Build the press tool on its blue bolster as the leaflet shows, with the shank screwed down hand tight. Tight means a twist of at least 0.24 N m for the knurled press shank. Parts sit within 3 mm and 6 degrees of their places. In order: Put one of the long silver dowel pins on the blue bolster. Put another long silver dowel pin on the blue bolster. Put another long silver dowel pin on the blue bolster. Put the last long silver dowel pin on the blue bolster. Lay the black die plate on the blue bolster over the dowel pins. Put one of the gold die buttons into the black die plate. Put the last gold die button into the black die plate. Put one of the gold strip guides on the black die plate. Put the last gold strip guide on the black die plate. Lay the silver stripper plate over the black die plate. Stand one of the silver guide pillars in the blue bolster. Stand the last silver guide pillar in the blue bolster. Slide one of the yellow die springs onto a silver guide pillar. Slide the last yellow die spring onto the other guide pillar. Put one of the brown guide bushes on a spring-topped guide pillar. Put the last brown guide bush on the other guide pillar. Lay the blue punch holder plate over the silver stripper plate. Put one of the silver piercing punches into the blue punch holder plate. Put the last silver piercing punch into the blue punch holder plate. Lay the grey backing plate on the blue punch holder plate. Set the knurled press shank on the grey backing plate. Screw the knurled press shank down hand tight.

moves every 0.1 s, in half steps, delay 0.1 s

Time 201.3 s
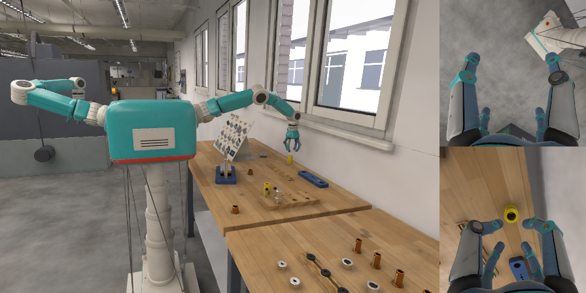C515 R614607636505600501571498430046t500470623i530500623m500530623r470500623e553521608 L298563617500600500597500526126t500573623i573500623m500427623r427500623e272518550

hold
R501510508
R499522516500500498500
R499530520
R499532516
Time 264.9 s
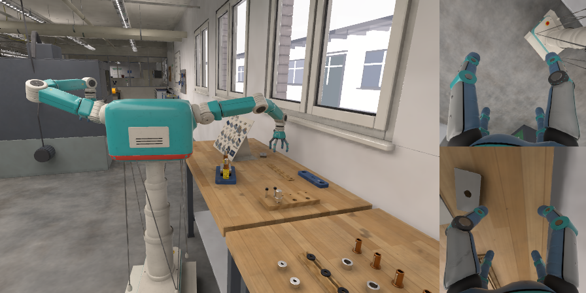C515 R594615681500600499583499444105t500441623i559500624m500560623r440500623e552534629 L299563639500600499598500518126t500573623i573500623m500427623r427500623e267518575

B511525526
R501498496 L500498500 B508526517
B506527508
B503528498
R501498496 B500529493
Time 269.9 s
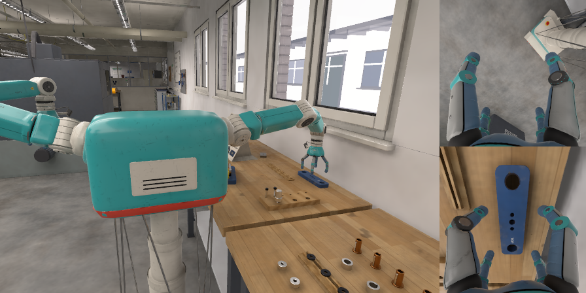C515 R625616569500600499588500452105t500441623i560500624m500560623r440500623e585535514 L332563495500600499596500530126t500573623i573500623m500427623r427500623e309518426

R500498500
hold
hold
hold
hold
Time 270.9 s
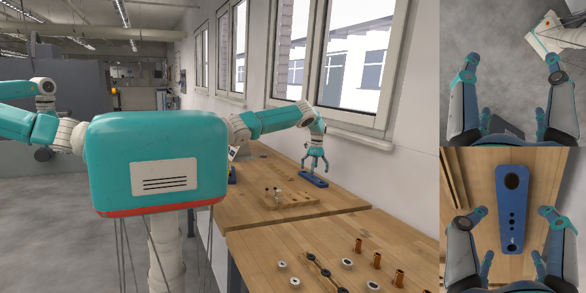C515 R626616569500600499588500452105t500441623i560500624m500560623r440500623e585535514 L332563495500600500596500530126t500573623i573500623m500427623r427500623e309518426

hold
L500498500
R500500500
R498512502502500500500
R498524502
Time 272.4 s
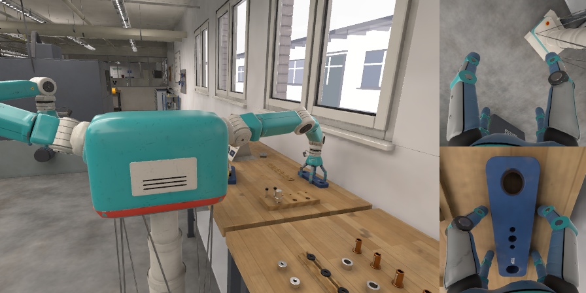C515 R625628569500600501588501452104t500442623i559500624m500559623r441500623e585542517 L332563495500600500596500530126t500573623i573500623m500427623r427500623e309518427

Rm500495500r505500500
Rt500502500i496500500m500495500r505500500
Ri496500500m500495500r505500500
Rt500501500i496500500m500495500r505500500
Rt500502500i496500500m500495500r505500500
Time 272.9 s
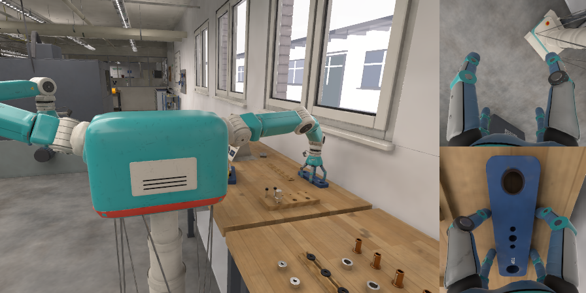C515 R625628569500600501588501452091t500447623i553500623m500551623r448500623e585542517 L332563495500600500596500530126t500573623i573500623m500427623r427500623e309518427

Rt500503500i496500500m500495500r505500500
Rt500503500i496500500m500495500r505500500
Rt500503500i496500500m500500501r501500500
Rt500503500i496500500m500501500r499500500
Rt500503500i501500500
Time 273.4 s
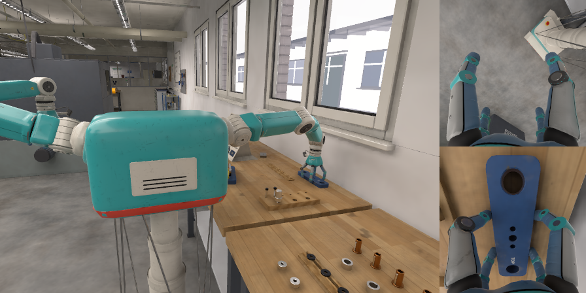C515 R625628569500600501588501452086t500450623i550500623m500550623r451500623e585542517 L332563495500600500596500530126t500573623i573500623m500427623r427500623e309518427

Rt500503500i501500500
Rt500506499i488500499m500488499r513500499
Rt500522496i464500491m500465492r535500492
Rt500536489i447500478m500448479r551500479
Rt500539486i446500474m500447475r553500474
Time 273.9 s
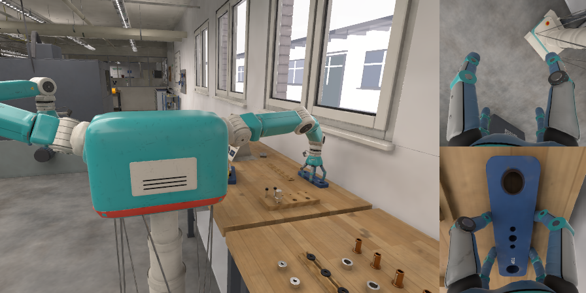C515 R625628569500600501588501452079t500454623i546500623m500546623r454500623e585542517 L332563495500600499596500530126t500573623i573500623m500427623r427500623e309518427

hold
Rr552500475
Rt500537487
hold
hold
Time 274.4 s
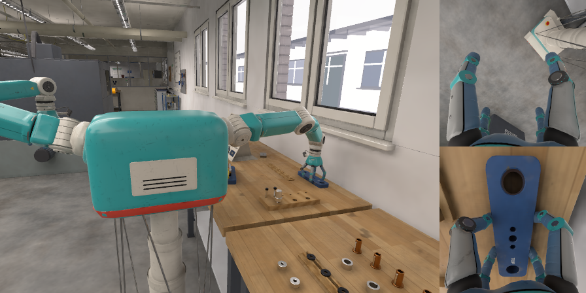C515 R625629569500600501588500452077t500455623i546500623m500546623r455500623e585542517 L332563495500600499596500530126t500573623i573500623m500427623r427500623e309518427

hold
R500496500
hold
hold
R496470501
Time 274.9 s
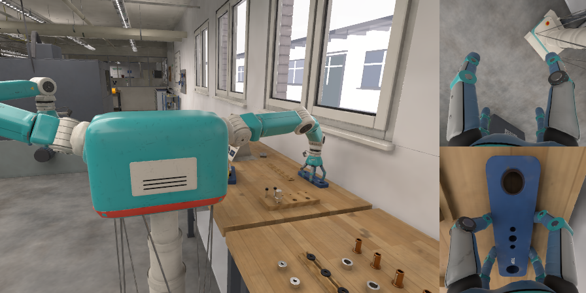C515 R625628569500600501588500452077t500455623i546500623m500546623r455500623e585542517 L332563495500600500595500530126t500573623i573500623m500427623r427500623e309518427

R487446502502502500500
R458432507502504498500
R423428509500506500500
R400438513502506500500
R398450515502508500500
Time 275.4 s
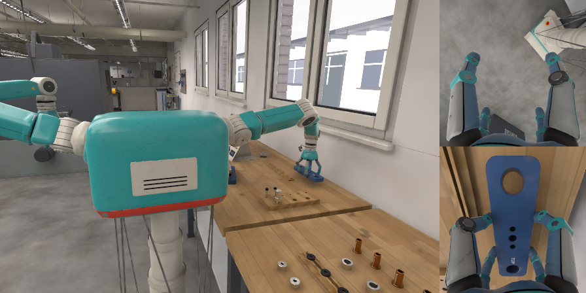C515 R613618571500600501586501449077t500455623i546500623m500546623r455500623e586529511 L333563495500600499595500530126t500573623i573500623m500427623r427500623e309518427

R392458514500508500500
R392456514500506500500
R392456514500506500500
R394456516500506500500
R394458516502506500500
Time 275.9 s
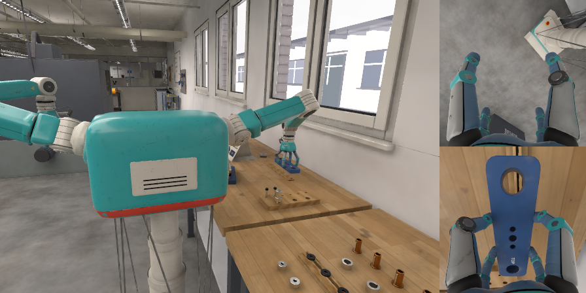C515 R581608576500600501583500444077t500455623i546500623m500546623r455500623e585524509 L333563495500600499596500530126t500573623i573500623m500427623r427500623e309518427

R394458514502506500500
R392458512500508502500
R392458514500508502500
R394458514500506500500m501448475
R394458514500506500500m501448475e484520546
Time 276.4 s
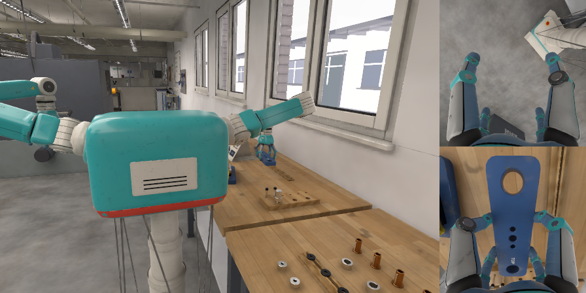C515 R555601579500600501579501439077t500455623i546500623m500546623r455500623e583527516 L333563495500600499595500530126t500573623i573500623m500427623r427500623e309518427

R392458514502506500500m501448475e479520551
R392458514502506500500m501448475e474522556
R394458512500506500500m502448475e467522561
R394458514500506502500m502448475e458522566
R392460514500506502500m502448475e450520568
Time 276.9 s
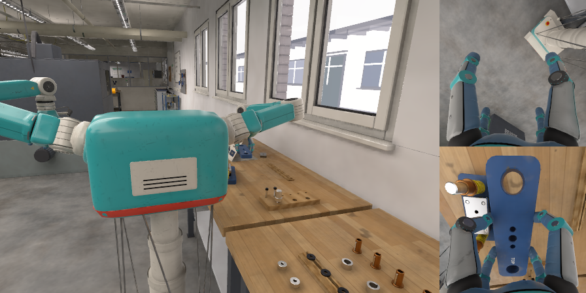C515 R526592584500600501575501434077t500455623i546500623m500546623r455500623e575534532 L333563495500600499595500530126t500573623i573500623m500427623r427500623e309518427

R392458514502506500500m502448475e444516567
R397460510502506500500m502448475e438512564
R407466510500506500500m502448475e437506556
R424486507500504500500m502448475e445512545
R444508505500504500500m502448475e460512530
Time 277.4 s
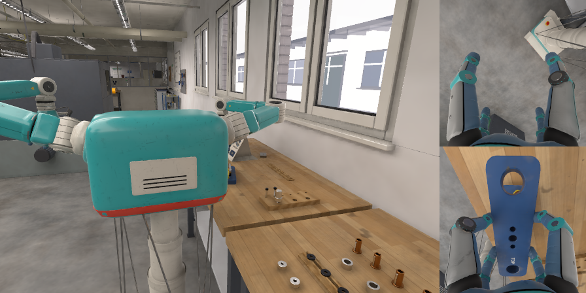C515 R499585588500600501571501430077t500455623i546500623m500546623r455500623e559538548 L332563495500600499596500530126t500573623i573500623m500427623r427500623e309518426

R471520501m502448475
R490518498502502500500m502448475
R498504498m502448475
Rm502448475
Rm502448475
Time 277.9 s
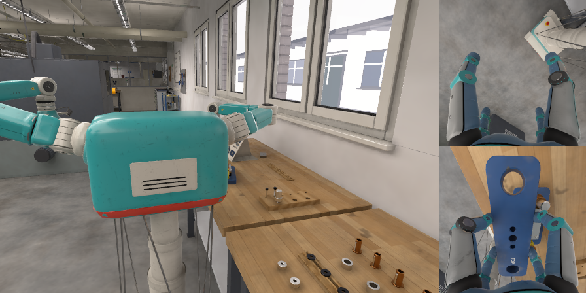C515 R493592588500600501569501428077t500455623i546500623m500546623r455500623e556541550 L333563495500600499595500530126t500573623i573500623m500427623r427500623e309519427

Rm502448475
Rm502448475
Rm502448475
Rm502448475
R501486494m502448475
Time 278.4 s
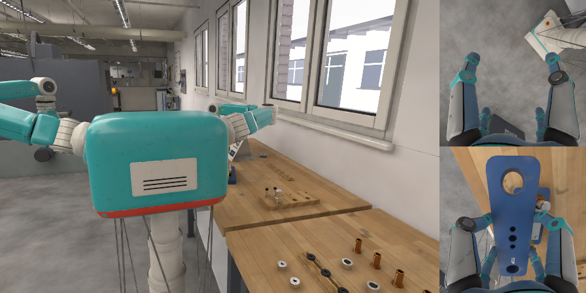C515 R493592588500600501570501428077t500455623i546500623m500546623r455500623e556540550 L332563495500600499596500530126t500573623i573500623m500427623r427500623e309519427

Rm502448475
Rm502448475
Rm503448475
Rm503448475
Rm503448475
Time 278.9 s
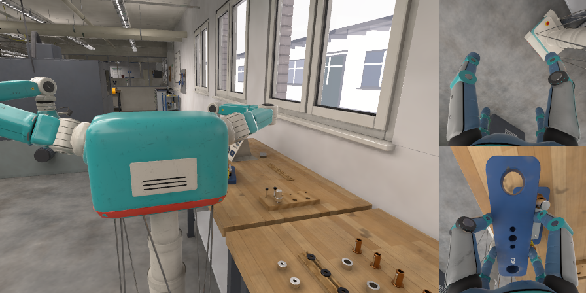C515 R493592588500600501570501428077t500455623i546500623m500546623r455500623e556540550 L332563495500600499596500530126t500573623i573500623m500427623r427500623e309519427

Rm503448475
Rm503448475
Rm503448475
Rm503448475
Rm503448475
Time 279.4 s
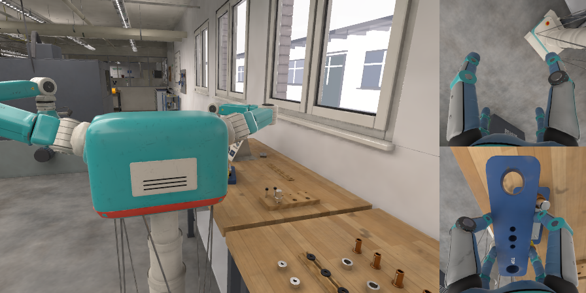C515 R493592588500600501570501428077t500455623i546500623m500546623r455500623e556540550 L332563495500600499596500530126t500573623i573500623m500427623r427500623e309519427

Rm503448475
Rm503448475
Rm503448475
R505488493m503448475
R512490488m503448475
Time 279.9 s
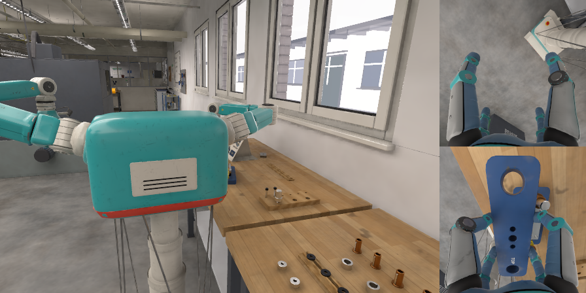C515 R493592588500600501570501428077t500455623i546500623m500546623r455500623e557540550 L332563495500600499596500530126t500573623i573500623m500427623r427500623e309519427

R523490482m503448475
R528488477m503448475
R535490476500500502500m503448475
R537490474498498502500m503448475
R537492472m503448475
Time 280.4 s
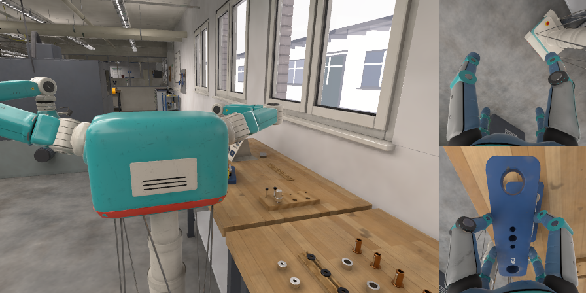C515 R501592583499600501570502428077t500455623i546500623m500546623r455500623e564539544 L332563495500600499595500530126t500573623i573500623m500427623r427500623e309519427

R535494474m503448475
R526502480m503448475
R512512490m503448475
R503516496m503448475
R498514498m503448475
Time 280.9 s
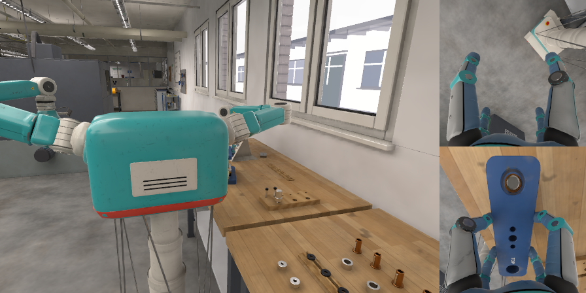C515 R508597579499600501570501429077t500455623i546500623m500546623r455500623e569539539 L333563495500600499596500530126t500573623i573500623m500427623r427500623e309519427

R499508496m503448475
R499504496m503448475
R500498498m503448475r551500475
R500492498m503448475
Rm503448475
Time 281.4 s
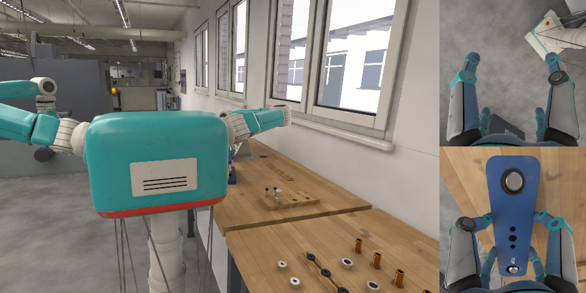C515 R507601579499600500570501429077t500455623i546500623m500546623r455500623e569541540 L333563495500600499596500530126t500573623i573500623m500427623r427500623e309519427

Rm503448475
Rm503448475
R500488498m504448475
R500494498m504448475
R501498496m504448475
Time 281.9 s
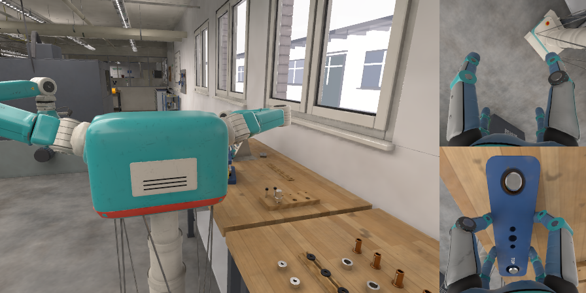C515 R508601579499600501570501429077t500455623i546500623m500546623r455500623e569541540 L332563495500600499596500530126t500573623i573500623m500427623r427500623e309519427

R501498496m504448475
R498498498m504448475
R498498498m504448475
R498498498m504448475
R501498496m504448475
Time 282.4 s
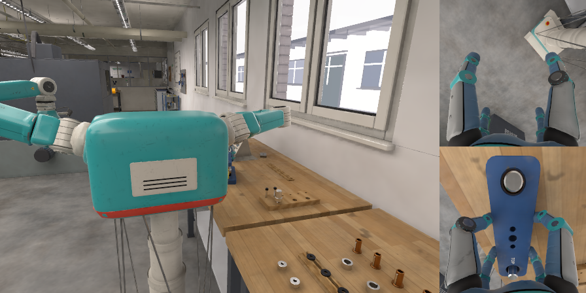C515 R507605579499600500570501429077t500455623i546500623m500546623r455500623e569542540 L332563495500600499596500530126t500573623i573500623m500427623r427500623e309519427

R501498496m504448475
R501498496m504448475
R498498498m504448475
R498496498m504448475
R498494498m504448475
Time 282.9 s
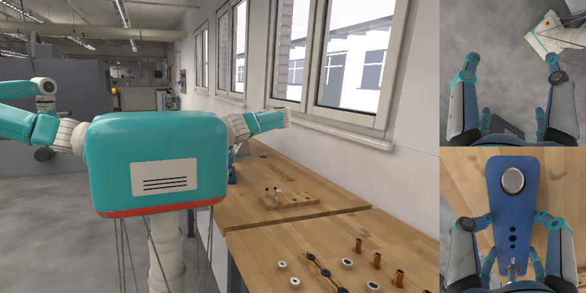C515 R507607579499600500570501429077t500455623i546500623m500546623r455500623e569543540 L333563495500600499596500530126t500573623i573500623m500427623r427500623e309519427

Rm504448475
Rm504448475r551500476
Rm504448475
Rm504448475
R500488498m504448475
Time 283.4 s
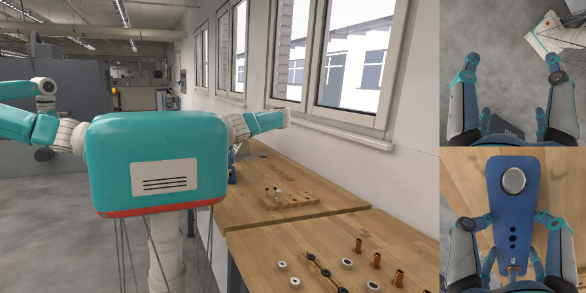C515 R507607579499600501570501429077t500455623i546500623m500546623r455500623e569543540 L332563495500600499596500530126t500573623i573500623m500427623r427500623e309519427

Rm504448475
Rm504448475
Rm504448475
R500498498t500523495i464500490m502465490r534500490
R501500496t500504500i493500500m501494500r506500500
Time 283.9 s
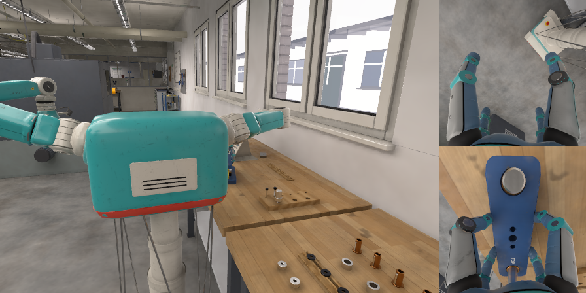C515 R507607579499600501570501429077t500455623i546500623m500546623r455500623e569543540 L332563495500600499596500530126t500573623i573500623m500427623r427500623e309519427

Rt500499500i501500500m500501500r499500500
Rt500498500i502500500m500502500r498500500
Rt500497500i503500500m500503500r497500500
Rt500495500i505500500m500505500r495500500
Rt500493500i507500500m500507500r493500500
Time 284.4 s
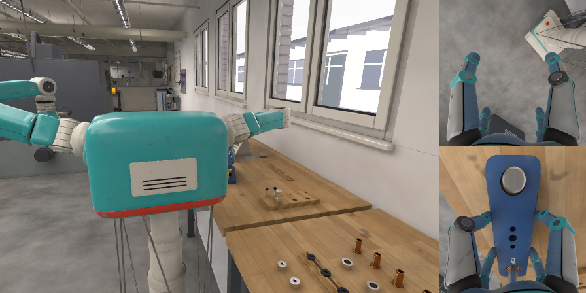C515 R507607579499600501570501429086t500451623i550500623m500550623r451500623e569543540 L332563495500600499596500530126t500573623i573500623m500427623r427500623e309519427

Ri505500500m500505500
Rt500498500i502500500m500502500r498500500
hold
Ri499500500
hold
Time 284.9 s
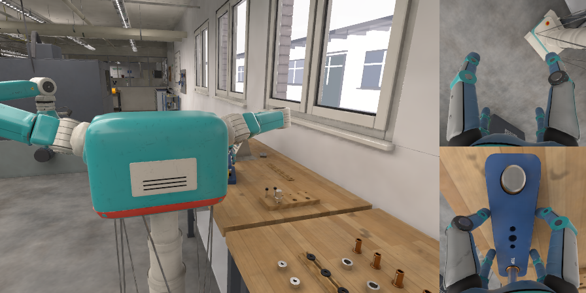C515 R507608579499600501570501429096t500446623i555500623m500555623r446500623e569543540 L332563495500600499596500530126t500573623i573500623m500427623r427500623e309519427

hold
hold
hold
hold
hold
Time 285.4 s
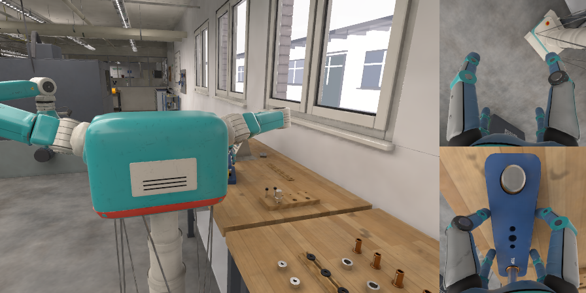C515 R507608579499600501570501429096t500446623i554500623m500555623r446500623e569543540 L332563495500600499596500530126t500573623i573500623m500427623r427500623e309519427

hold
R500498502
hold
hold
hold
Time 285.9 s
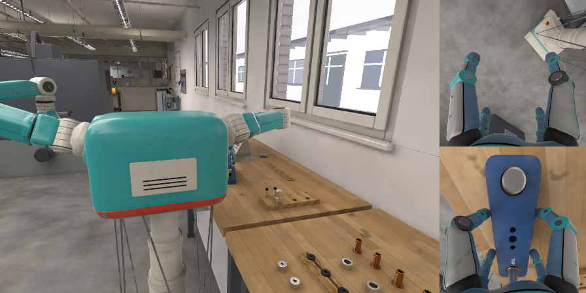C515 R507608579499600501570501429096t500446623i554500623m500555623r446500623e569544540 L332563495500600499596500530126t500573623i573500623m500427623r427500623e309519427

R500480498
R500462498500502500500
R500450498500508500500
R500444500500516500500t500504500i496500500m500496500r505500500
R500448500500520500500t500512500i488500500m500488500r512500500
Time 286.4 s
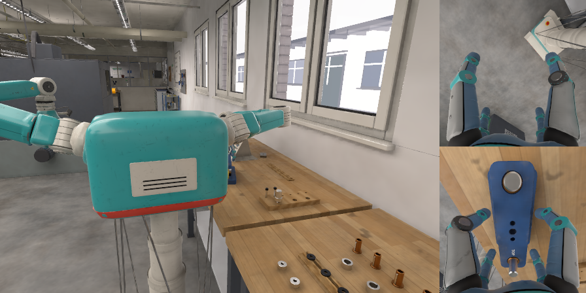C515 R507600579499600501567501426095t500446623i554500623m500555623r446500623e569540540 L332563495500600499596500530126t500573623i573500623m500427623r427500623e309519427

R500456500500522500500i488500500m500488500r512500500
R500464498500518500500t500508500i488500500m500488500r512500500
R500474498500512500500t500504500i488500500m500488500r512500500
R500486498500506500500t500504500i488500500m500488500r512500500
Rt500511500i488500500m500488500r512500500
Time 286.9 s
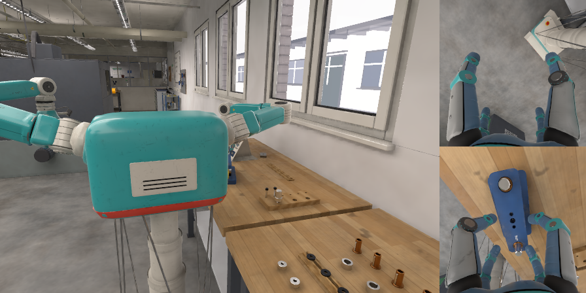C515 R507590579499600501555501416066t500458623i538500623m500538623r463500623e569537539 L332563495500600499596500530126t500573623i573500623m500427623r427500623e309519427

Rt500512500i488500500m500488500r512500500
Rt500512500i487500500m500488500r512500500
Rt500512500i494500500m500493500r505500500
Rt500510500i494500500m500494500r505500500
Rt500505500m500496500r504500500 B504500500
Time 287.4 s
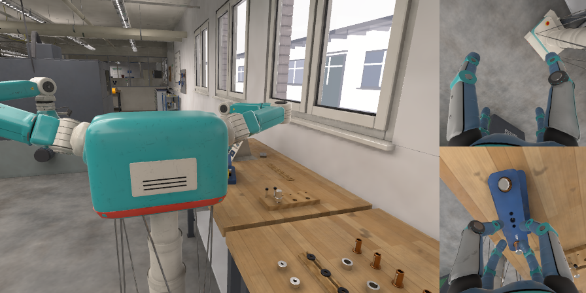C515 R507590579499600501554501416032t500477623i523500624m500523623r477500623e569537539 L332563495500600499596500530126t500573623i573500623m500427623r427500623e309519427

Ri495500499m500496499r504500499 B513500499
Rt500508497i486500494m500486494r514500494 B522500499
Rt500503499i495500498m500495498r504500498 B531500498
Rt500500501i503500501m500502501r498500501 B540500497
B547500496
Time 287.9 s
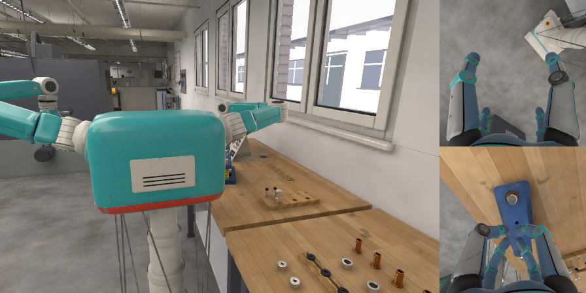C515 R503590592499600501554501416019t500482622i514500621m500515621r485500621e565537553 L328563508500600500596500530126t500573623i573500623m500427623r427500623e304519440

Rt500498501m500505502 B554499494
R500498502 B560499493
B564499496
B568499497
B568499498
